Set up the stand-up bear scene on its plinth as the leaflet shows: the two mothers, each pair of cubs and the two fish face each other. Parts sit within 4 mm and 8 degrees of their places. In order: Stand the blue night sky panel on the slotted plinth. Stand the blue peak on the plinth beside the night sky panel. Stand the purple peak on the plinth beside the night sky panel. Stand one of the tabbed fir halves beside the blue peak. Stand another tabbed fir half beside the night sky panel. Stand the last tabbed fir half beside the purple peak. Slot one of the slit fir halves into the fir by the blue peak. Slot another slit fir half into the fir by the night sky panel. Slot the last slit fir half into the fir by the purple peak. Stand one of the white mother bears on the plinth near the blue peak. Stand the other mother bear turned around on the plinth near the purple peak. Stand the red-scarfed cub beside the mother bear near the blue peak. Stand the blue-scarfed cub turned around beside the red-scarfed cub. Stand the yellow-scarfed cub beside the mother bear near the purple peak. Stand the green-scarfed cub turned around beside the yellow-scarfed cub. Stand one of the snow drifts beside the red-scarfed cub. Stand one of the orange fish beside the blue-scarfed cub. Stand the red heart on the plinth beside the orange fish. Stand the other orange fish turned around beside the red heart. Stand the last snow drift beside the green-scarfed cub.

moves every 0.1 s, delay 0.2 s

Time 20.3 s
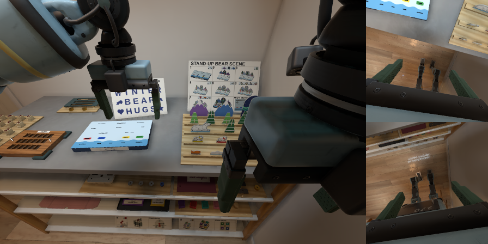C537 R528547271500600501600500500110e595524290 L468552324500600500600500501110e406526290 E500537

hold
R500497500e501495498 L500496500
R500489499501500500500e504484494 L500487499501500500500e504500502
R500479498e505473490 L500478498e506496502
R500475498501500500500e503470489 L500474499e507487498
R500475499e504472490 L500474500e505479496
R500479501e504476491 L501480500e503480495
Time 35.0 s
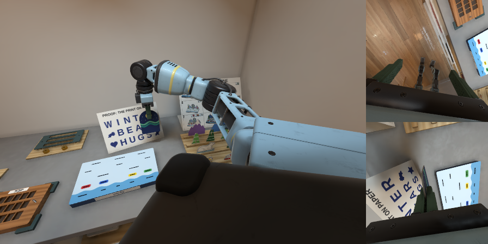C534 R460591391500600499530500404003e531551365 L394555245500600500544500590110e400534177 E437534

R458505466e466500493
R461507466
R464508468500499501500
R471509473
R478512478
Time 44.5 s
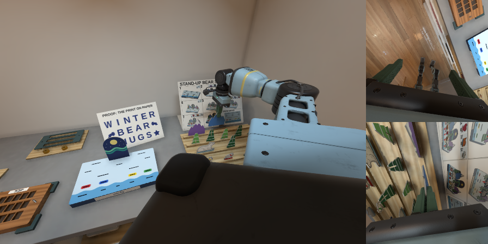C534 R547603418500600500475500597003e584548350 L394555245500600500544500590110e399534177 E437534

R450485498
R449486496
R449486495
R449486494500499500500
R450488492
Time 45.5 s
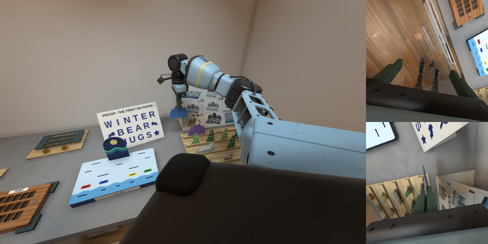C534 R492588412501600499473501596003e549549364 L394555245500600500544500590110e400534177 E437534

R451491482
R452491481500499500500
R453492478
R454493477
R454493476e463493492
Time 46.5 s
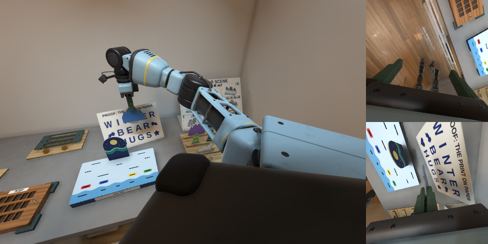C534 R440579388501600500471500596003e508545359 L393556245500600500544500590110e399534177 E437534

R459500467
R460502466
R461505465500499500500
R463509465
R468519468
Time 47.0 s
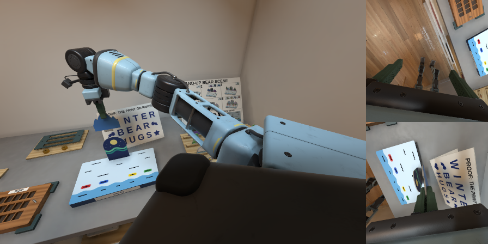C534 R417579370500600500470500595003e488543349 L394555245500600500544500590110e400534177 E437534

R473529473
R484538484
R495542495e500519502
R500540500
R500533500
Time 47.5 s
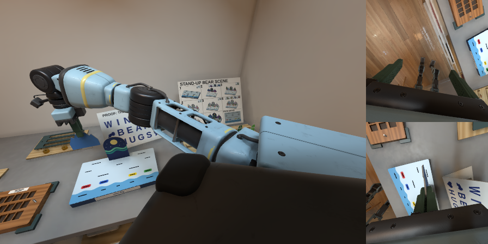C534 R402589355501600500469500595003e475548338 L394555245500600500544500590110e400534177 E437534

R500526500
R500518500
R500510501
hold
R500500500
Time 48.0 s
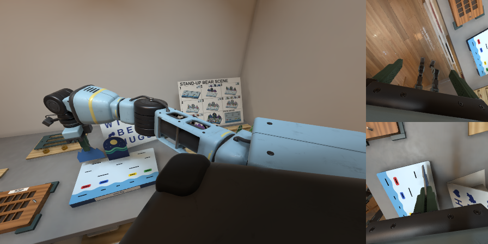C534 R401608355500600500469500595003e477556339 L394555245500600500544500590110e400534177 E437534

hold
hold
R502502500
R503504500
R503505500
R501505500
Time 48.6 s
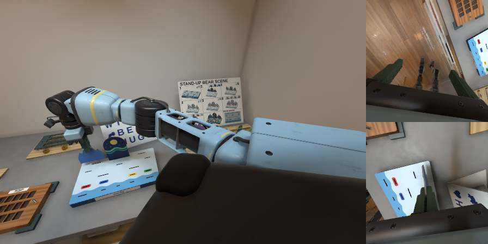C534 R402610355500600500469500595003e477557339 L394555245500600500544500590110e400534177 E437534

R500506500
R500506500
R500506500
R500506500
R500508500
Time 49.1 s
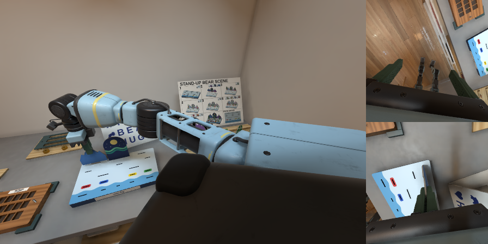C534 R402612355500600500469500595003e478558340 L394555245500600500544500590110e400534177 E437534

R499505500
R500503500
hold
hold
R499500500
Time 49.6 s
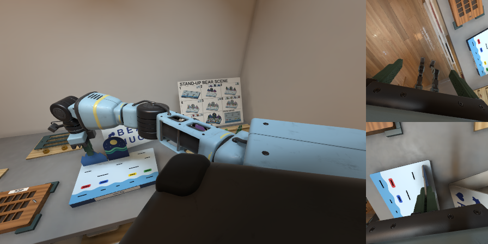C534 R402614355500600500469500595003e478560340 L394555245500600500544500590110e399534177 E437534

hold
hold
R500501500
R500501500500500500515
R500501500500500500507
hold
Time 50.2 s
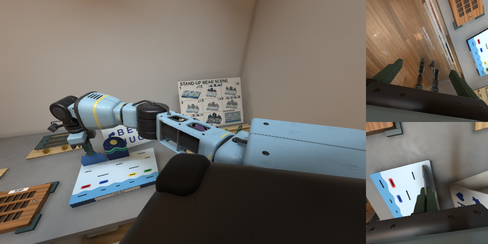C534 R402614355500600500469500595003e478559340 L394555245500600500544500590110e400534177 E437534

hold
hold
R500495500
R500488500
R500478500
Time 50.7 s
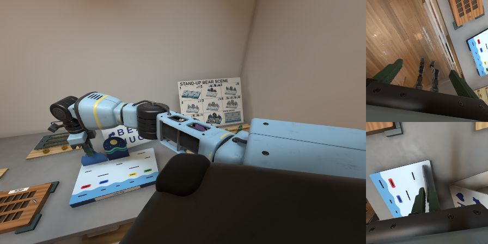C534 R402614355500600500469500595009e478560340 L394555245500600500544500590110e400534177 E437534

R501470500
R509466503
R520466509500500500511
R533473516
R543483519
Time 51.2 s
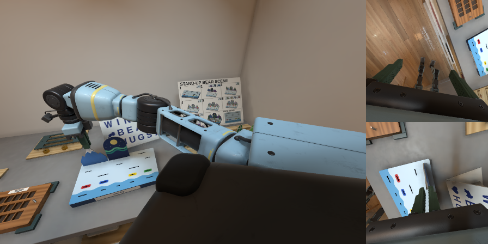C534 R403603355500600500469500595009e479554342 L394555245500600500544500590110e400534177 E437534

R548490521500501499500e546499529
R549493521e547498525
R549495521499501499500
R549497522499501500500
R550498523
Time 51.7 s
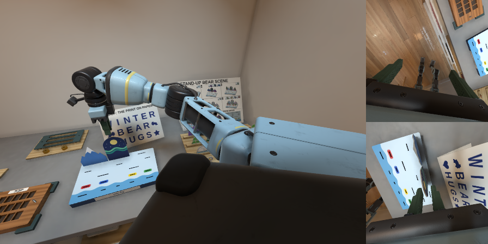C534 R426592366500600501470499595020e501552357 L394555245500600500544500590110e400534177 E437534

R549497522
R549498522500501499500
R548499521
R548500522499501500500
R549501522499501500500
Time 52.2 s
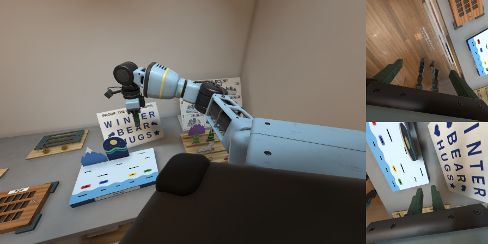C534 R453590378500600501471499596020e527553364 L394556245500600500544500590110e399534177 E437534

R549501522500501500500
R549502522
R548503522500501499500
R549504522
R549505522500501500500
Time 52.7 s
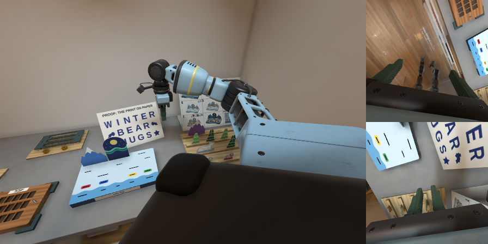C534 R480590390500600500473500596020e551552364 L394556245500600500544500590110e399534177 E437534

R548506522
R546507521500501500500
R543509520500501500500
R537511517
R529513513500501500500e515500494
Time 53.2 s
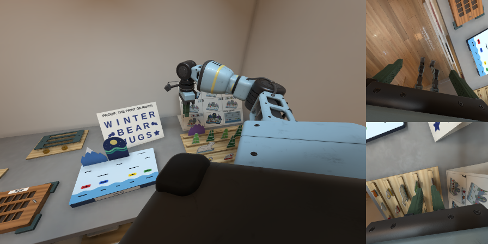C534 R504593402500600500474500597020e569549358 L394555245500600500544500590110e399534177 E437534

R519513509
R509513505
R504510502
hold
hold
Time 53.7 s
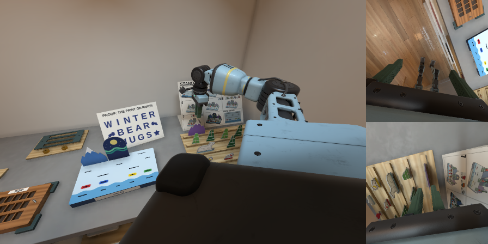C534 R520600409500600500475500597020e575548355 L394555245500600500544500590110e399534177 E437534

R499509500
R499518500501501500500
R499524500
R500525500
R500521500
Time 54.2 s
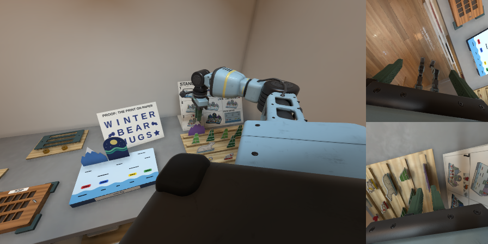C534 R520604409500600500475500597020e576548355 L394555245500600500544500590110e400534177 E437534

R500514500
R500509500
R500505500
hold
hold
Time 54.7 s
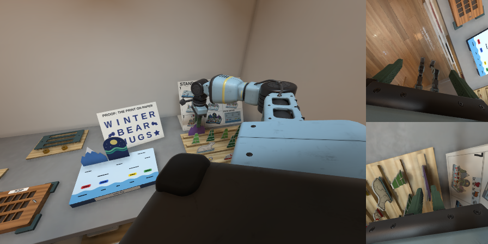C534 R520615409500600501476500597020e575549355 L394555245500600500544500590110e400534177 E437534

R500500500500500500480
hold
hold
hold
R500498500
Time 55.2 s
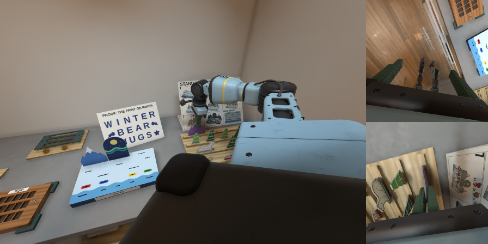C534 R520615409500600501476499597006e575549355 L394555245500600500544500590110e400534177 E437534

R500492500
R499484500
R493477497
R485474492
R473476485500499500500
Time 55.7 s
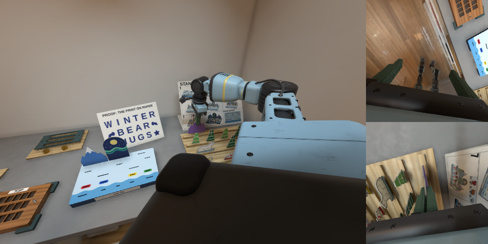C534 R520610409500600501476499597003e575548355 L394555245500600500544500590110e400534177 E437534

R461481479500498500500
R455487475
R453491474499498499500
R452494474
R451497474
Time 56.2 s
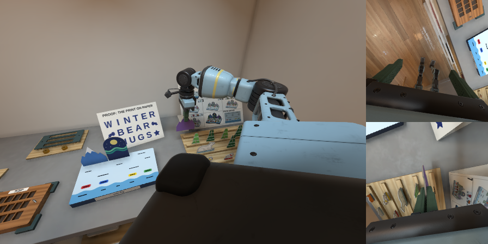C534 R504600400500600501475499597003e569549358 L394555245500600500544500590110e400534177 E437534

R452498474500499501500
R452500474500498500500e464502508
R452502474500498500500e463503506
R452504474500498501500e462506504
R456509475e462507502
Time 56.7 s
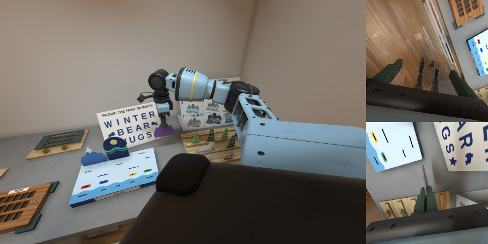C534 R475598384501600501472500596003e551553364 L394555245500600500544500590110e400534177 E437534

R459512478500499500500e464507500
R467514482500499500500e469506499
R476516487500499500500
R486516493
R494515497
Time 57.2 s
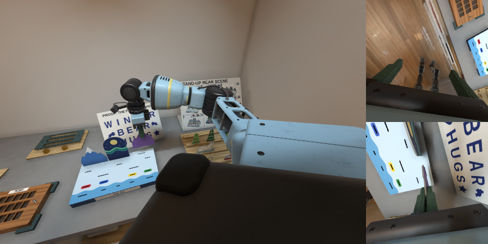C534 R453605372500600501469500595003e531556364 L394556245500600500544500590110e400534177 E437534

R499508500
hold
R500500500
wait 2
R499502500
R498504501
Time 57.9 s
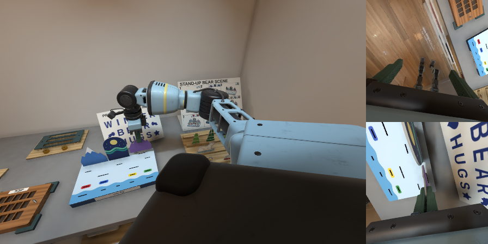C534 R450610371500600501469500595003e527558364 L394556245500600500544500590110e400534177 E437534

R498505501
R499505500
R500506500
R500506500
R500505500
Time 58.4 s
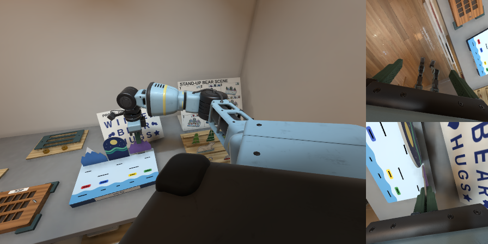C534 R450612371500600500469500595003e527559364 L394556245500600500544500590110e400534177 E437534

R500506500
R500506500
R500504500
hold
hold
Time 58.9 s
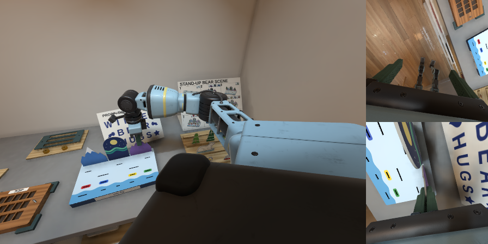C534 R450614371500600500469500595003e527560364 L394556245500600500544500590110e399534177 E437534

R500500501
hold
hold
hold
R500501500501500500514
R500501500500500500507
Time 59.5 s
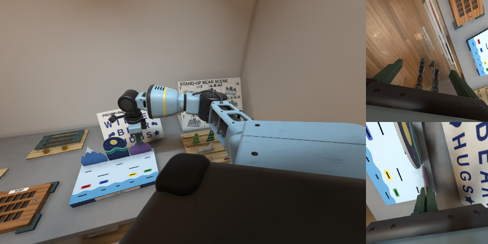C534 R450614371500600500469500595003e527560364 L394556245500600500544500590110e399534177 E437534

R500500500500500500500
hold
hold
R500494500
R500486500
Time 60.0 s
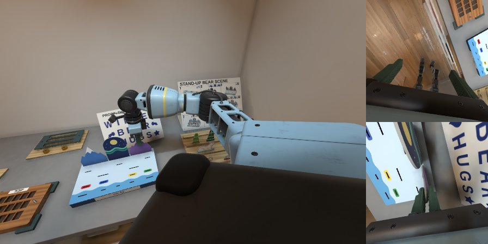C534 R450614371500600500469500595009e527560364 L394555245500600500544500590110e400534177 E437534

R500476500
R502469500
R511464503
R523466506499500500511
R537476510
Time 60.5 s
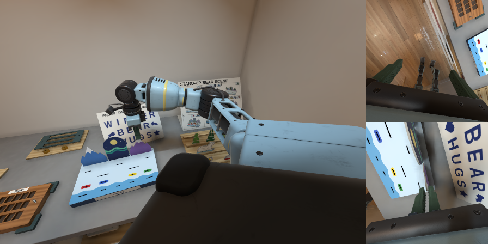C534 R450603371500600501469499595009e527557364 L394556245500600500544500590110e400534177 E437534

R547487513500501500500
R551494514500502499500
R551497514
R551500514500501500500
R551501513500501500500
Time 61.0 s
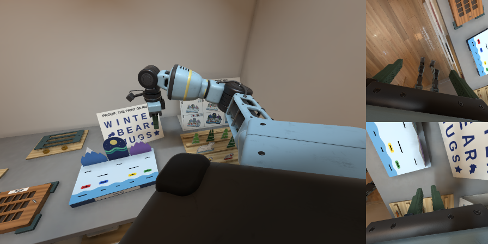C534 R473593378500600500471500596020e545553364 L394556245500600500544500590110e399534177 E437534

R551502514
R551504514500502500500
R551505514
R551507514e536494481
R550509514499501500500
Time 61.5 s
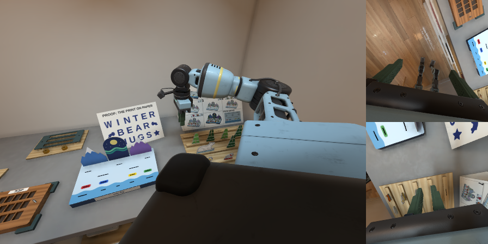C534 R499594385500600500472499596020e571548358 L394556245500600500544500590110e399534177 E437534

R549510513500502500500
R547512513
R542514512500501500500
R534516510500501500500
R526516507
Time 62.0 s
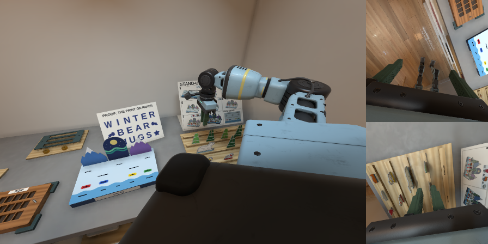C534 R528600393500600500475500597020e588545347 L393556245500600500544500590110e399534177 E437534

R515516504
R507514502
R502508501
hold
hold
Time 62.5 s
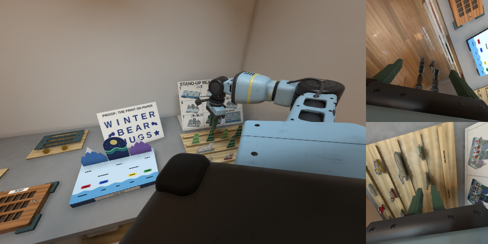C534 R538607396500600500475500597020e593543342 L393556245500600500544500590110e399534177 E437534

hold
R499509500500501500500
R499519500
R500520500e498504502
R500516500e498504502
R499509500e499502501
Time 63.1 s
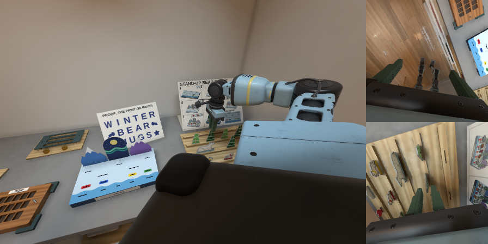C534 R538611396500600500476500597020e593543343 L393556245500600500544500590110e399534177 E437534

R500504500e499500501
Re500500500
hold
R499500500500500500480
hold
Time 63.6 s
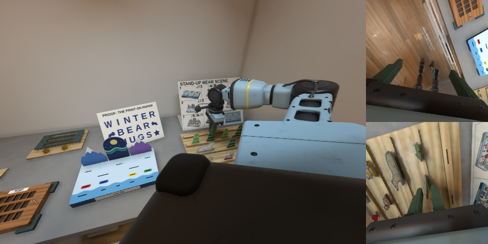C534 R538616396500600500476500597020e592544343 L394555245500600500544500590110e400534177 E437534

R500500500
hold
R500499500
R500493500
R499485499
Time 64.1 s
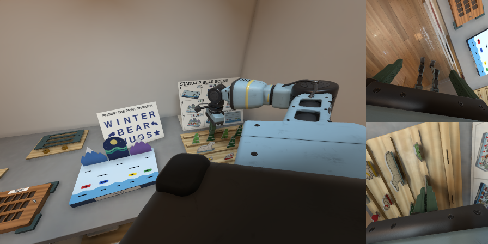C534 R538616395500600500476500597003e592544343 L394555245500600500544500590110e400534177 E437534

R493479495
R486477490
R474480482
R463485476499499500500
R457489473e483507515
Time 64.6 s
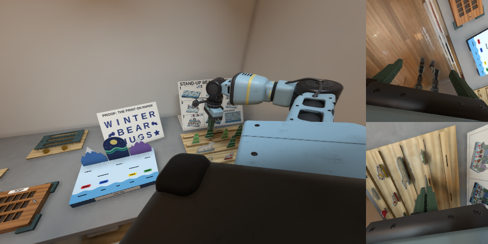C534 R535608393500600500476500597003e593543343 L394555245500600500544500590110e400534177 E437534

R455492473500499500500
R454493474500499500500
R454495474
R452496475499499500500
R452496476
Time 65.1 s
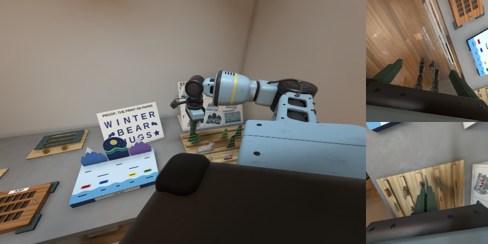C534 R512602379500600500475500597003e583546350 L393556245500600500544500590110e399534177 E437534

R452497478500499500500
R452498479
R451498479500499500500
R450498480
R450499482e449505509
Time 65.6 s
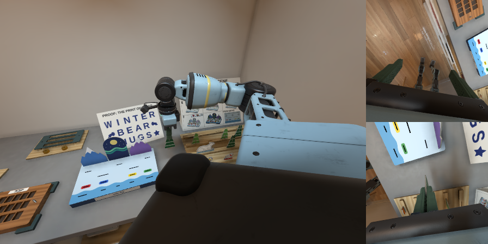C534 R483600365500600500473500596003e562551361 L393556245500600500544500590110e399534177 E437534

R450500483500499500500
R450500484
R449500485
R448501486500499501500
R448502487
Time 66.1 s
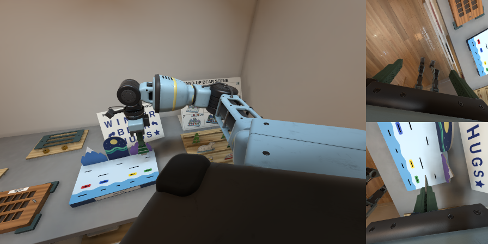C534 R458599356501600500472500596003e534554365 L394555245500600500544500590110e400534177 E437534

R448503488
R448504490501499500500
R448505491
R448506492501499501500e452497475
R450508493e455496472
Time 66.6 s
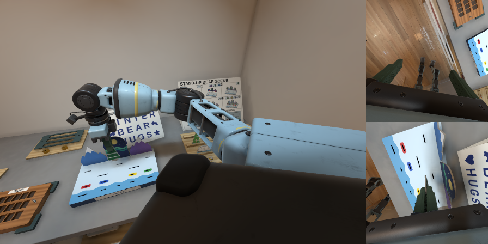C534 R429601349501600500471501596003e505556358 L394555245500600500544500590110e400534177 E437534

R454508495
R463513497
R471513499
R482514500500499501500
R492513500
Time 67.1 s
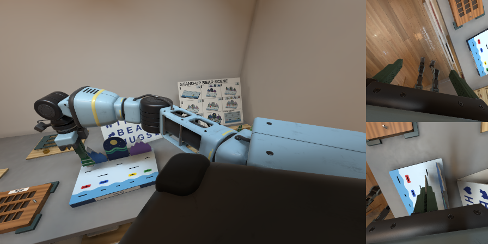C534 R402607345501600500470500595003e480556343 L393556245500600500544500590110e400534177 E437534

R498508501
R500503501
hold
hold
hold
R501502500
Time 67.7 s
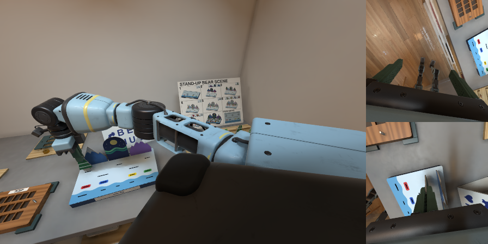C534 R399611344500600500469500595003e475558338 L393556245500600500544500590110e399534177 E437534

R501505500
R500506499
R500505499
R500505500
R500506500
R500506500
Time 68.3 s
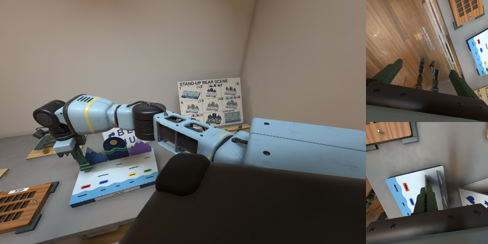C534 R399613344500600500469500595003e476559338 L393556245500600500544500590110e399534177 E437534

R500506500501500500500
R500505500
R500505501
R500504501
hold
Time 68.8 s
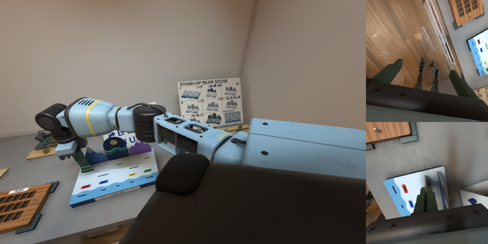C534 R399616344500600500469500595003e476560338 L393556245500600500544500590110e399534177 E437534

hold
R499501501500500500500
hold
hold
hold
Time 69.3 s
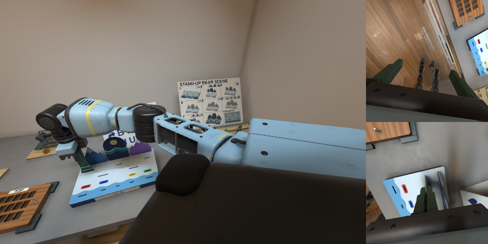C534 R399616344500600500469500595003e476561338 L393556245500600500544500590110e399534177 E437534

R500500500500500500500
hold
hold
hold
R500500500500500500517
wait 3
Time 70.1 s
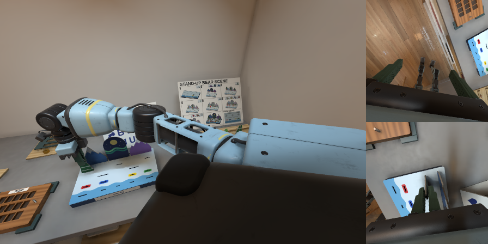C534 R399616344500600500469500595017e476560338 L393556245500600500544500590110e399534177 E437534

hold
R500495500
R500489500501500500500
R500478500
R502469500
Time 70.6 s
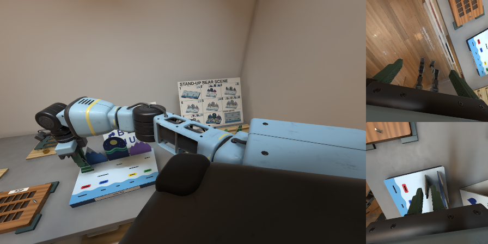C534 R399615344500600500469500595020e476560338 L393556245500600500544500590110e399534177 E437534

R513467503
R528472507
R542480511
R550487512e546498534
R553493512499501499500e549499531
